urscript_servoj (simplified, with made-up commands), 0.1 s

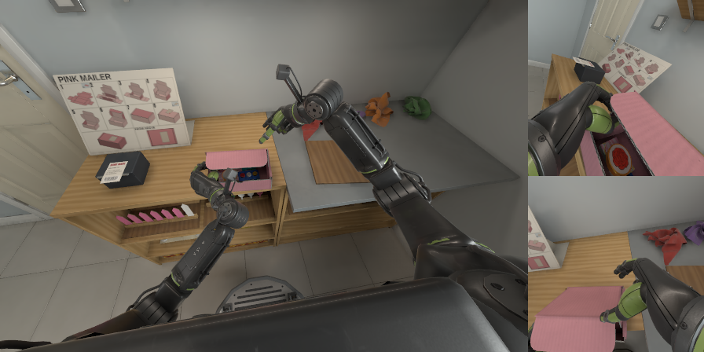R joints 52 30 -36 107 48 -85 83, 547 -80 185, 4 67 -75, 93 -30 -22, 83, tips 15 -3 125, 24 96 125, 7 94 126, -10 41 66, -22 39 60. L joints 12 7 -44 110 -63 -83 134, 511 116 93, 93 -10 -35, -18 -97 -18, 0, tips 17 -41 123, 23 -54 125, 9 -52 124, -10 -43 56, -22 -42 51. Torso joints 360. Base. Head -8 52. Camera 96 -11 542, 61 -9 -79, -14 -99 0
right: servoj([0.9094, 0.5165, -0.6281, 1.8598, 0.8294, -1.4864, 1.4537])
right: rq_move(36)
right: set_thumb([0.015, -0.003, 0.125])
right: set_index([0.024, 0.096, 0.125])
right: set_middle([0.007, 0.094, 0.126])
right: set_ring([-0.010, 0.041, 0.066])
right: set_little([-0.022, 0.039, 0.060])
left: servoj([0.2026, 0.1183, -0.7643, 1.9176, -1.0939, -1.4567, 2.3405])
left: rq_move(255)
left: set_thumb([0.017, -0.041, 0.123])
left: set_index([0.023, -0.054, 0.125])
left: set_middle([0.009, -0.052, 0.124])
left: set_ring([-0.010, -0.043, 0.056])
left: set_little([-0.022, -0.042, 0.051])
set_torso([0.360])
set_base([0.000, 0.000, 0.0000])
set_head([-0.1409, 0.9060])

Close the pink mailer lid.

right: servoj([1.0280, 0.4265, -0.6665, 1.6747, 0.9406, -1.5599, 1.3434])
right: rq_move(12)
right: set_thumb([0.015, -0.008, 0.124])
right: set_index([0.024, 0.102, 0.125])
right: set_middle([0.006, 0.101, 0.126])
right: set_ring([-0.010, 0.040, 0.066])
right: set_little([-0.021, 0.039, 0.059])
left: servoj([0.2026, 0.1182, -0.7635, 1.9138, -1.0861, -1.4550, 2.3370])
left: set_thumb([0.010, -0.066, 0.111])
left: set_index([0.020, -0.041, 0.119])
left: set_middle([0.005, -0.039, 0.117])
left: set_little([-0.021, -0.041, 0.051])
set_base([0.000, 0.000, -0.0001])
